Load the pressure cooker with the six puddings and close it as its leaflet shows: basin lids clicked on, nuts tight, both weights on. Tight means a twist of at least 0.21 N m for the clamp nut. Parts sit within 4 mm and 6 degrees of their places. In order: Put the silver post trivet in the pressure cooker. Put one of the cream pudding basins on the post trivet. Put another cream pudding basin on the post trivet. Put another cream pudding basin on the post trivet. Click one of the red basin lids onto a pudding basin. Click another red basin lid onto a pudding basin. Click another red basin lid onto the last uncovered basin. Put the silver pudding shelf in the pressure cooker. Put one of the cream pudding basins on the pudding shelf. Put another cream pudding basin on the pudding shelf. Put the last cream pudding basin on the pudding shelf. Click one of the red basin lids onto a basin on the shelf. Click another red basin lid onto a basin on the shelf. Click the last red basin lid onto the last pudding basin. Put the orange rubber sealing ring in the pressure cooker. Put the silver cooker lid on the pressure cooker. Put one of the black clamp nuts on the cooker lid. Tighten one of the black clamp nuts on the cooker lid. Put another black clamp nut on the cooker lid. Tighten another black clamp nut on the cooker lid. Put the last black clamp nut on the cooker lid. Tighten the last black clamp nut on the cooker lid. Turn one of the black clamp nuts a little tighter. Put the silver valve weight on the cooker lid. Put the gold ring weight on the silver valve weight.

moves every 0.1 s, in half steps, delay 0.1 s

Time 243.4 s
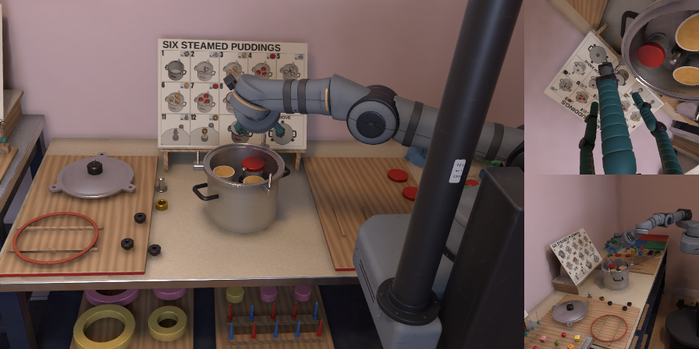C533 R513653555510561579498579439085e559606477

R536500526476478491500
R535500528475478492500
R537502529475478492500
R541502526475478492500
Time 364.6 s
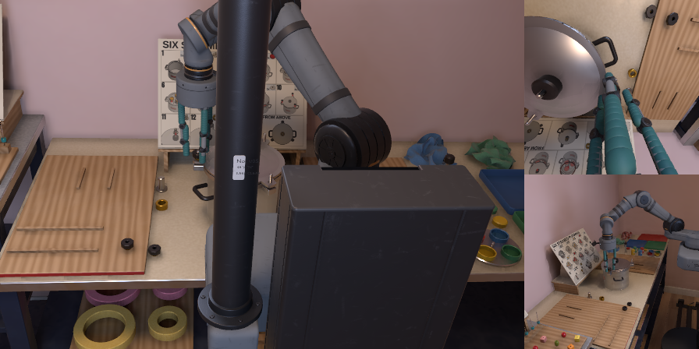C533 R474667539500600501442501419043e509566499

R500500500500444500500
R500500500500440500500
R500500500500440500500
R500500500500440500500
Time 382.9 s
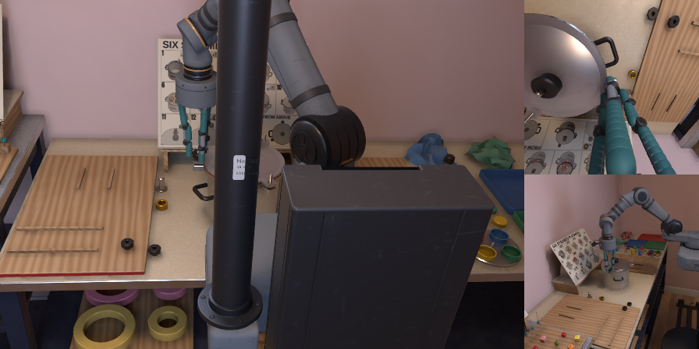C533 R474667539501600500442501418028e504561500

hold
R500500500500500500515
hold
hold
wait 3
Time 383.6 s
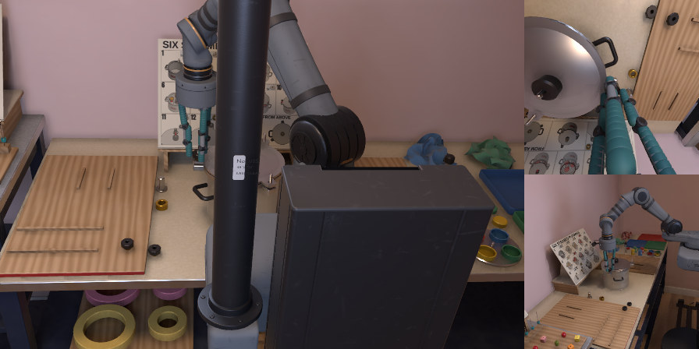C533 R474667539501600500442501419031e504561500

hold
hold
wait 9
R500500500500486500500
R500500500500462500500
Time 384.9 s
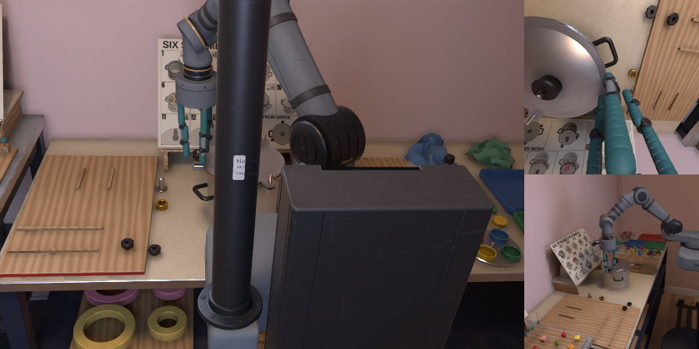C533 R474667539501600500442501419043e504561500

R500500500500444500500
R500500500500440500500
R500500500500440500500
R500500500500440500500
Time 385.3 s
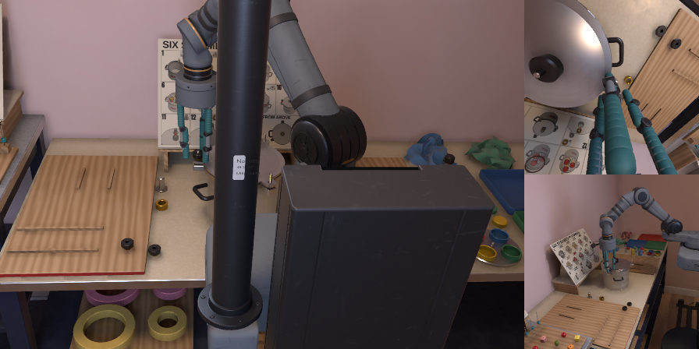C533 R474667539501600501475501403043e504561500

R500500500500440500500
R500500500500440500500
R500500500500440500500
R500500500500440500500
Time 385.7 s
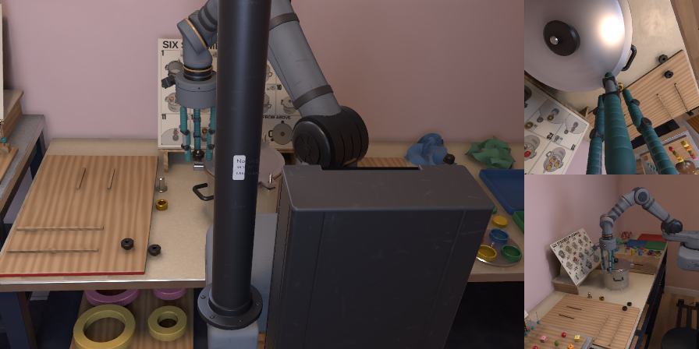C533 R474667539501600501521501402043e504562500

R500500500500440500500
R502500501500440500500
R499500502500440500500
R499500502500440500500
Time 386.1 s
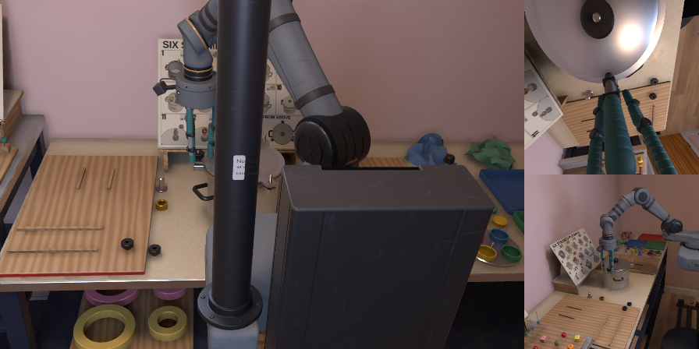C533 R474667539500600501563501422043e505562500

R498500499501440498500
R500500500501440498500
R500500500500442500500
R500500500500442500500
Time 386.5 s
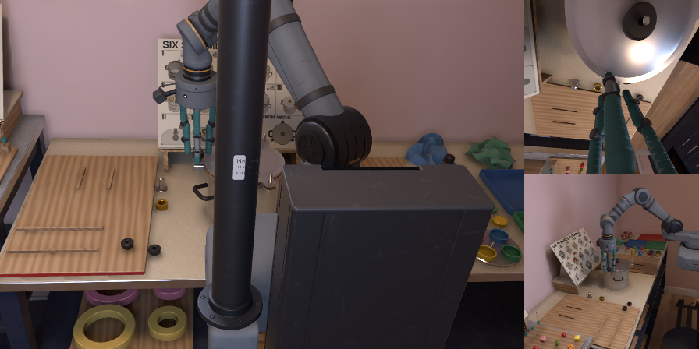C533 R474667539501600502591500459043e505562499

R500500500500440500500
R500500500500440500500
R500500500500440500500
R502500501500440500500
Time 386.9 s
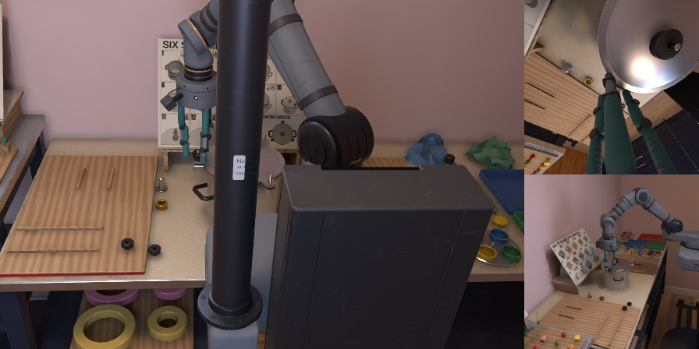C533 R474667539500600502600500504043e506562499

R502500501500440500500
R500500500500440500500
R501500498500440500500
R501500498500440500500
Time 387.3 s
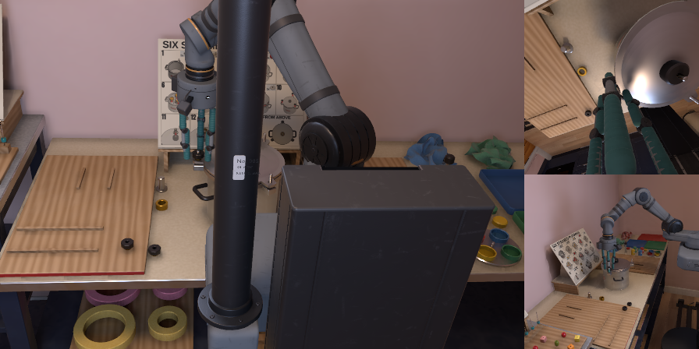C533 R474667539499600502588500548043e507562499

R500500500501440498500
R500500500501454498500
R498500499498478499500
hold
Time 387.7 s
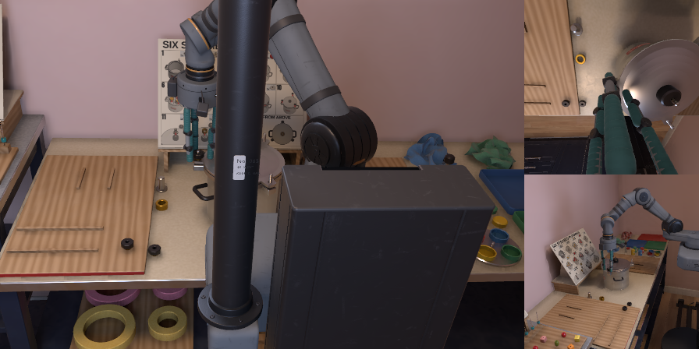C533 R474667539499600502560499580043e507562499

hold
hold
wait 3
R500500500500500500460
R500500500500500500460
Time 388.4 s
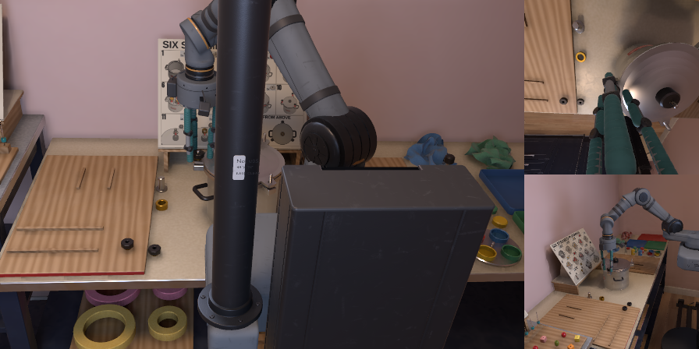C533 R474667539499600501558500581043e507563500

R500500500500500500460
R500500500500500500463
hold
R500500500
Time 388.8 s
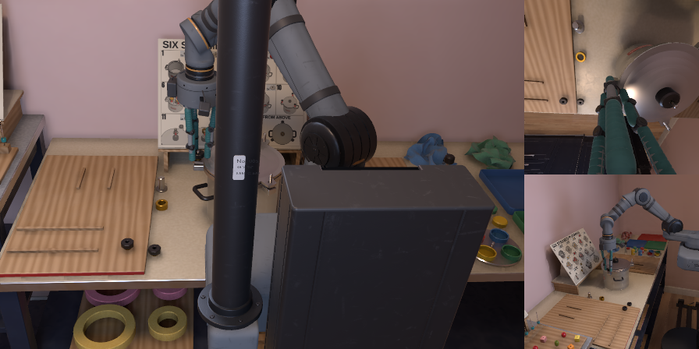C533 R474667539499600501558500581029e507563500

hold
hold
hold
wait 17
R500500500500518500500
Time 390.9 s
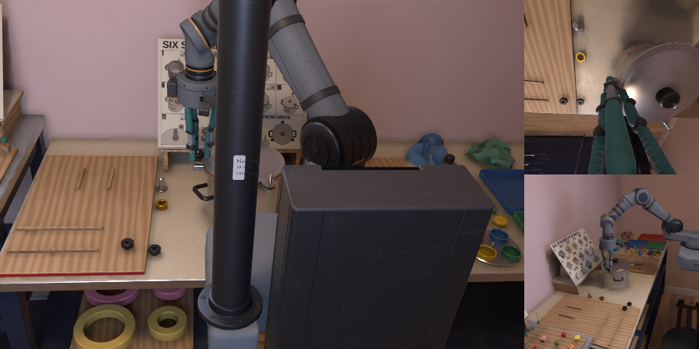C533 R474667539499600501558500581028e507563500

R500500500500550500500
R500500500500572500500
R500500500500578500500
R500500500500578500500
